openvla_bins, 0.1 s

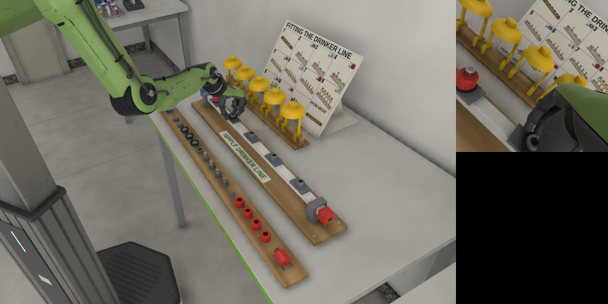R 13 -132 1263, 7 77 64, 79 -43 44, 26, tips 15 25 124, 23 63 124, 6 69 125, -10 43 56. Base. Camera 786, -7 -77 -63

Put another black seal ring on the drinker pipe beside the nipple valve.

128 128 128 128 128 128 101 128 129 128 128 130 128 128 128 128 128 127 131 128 128 128
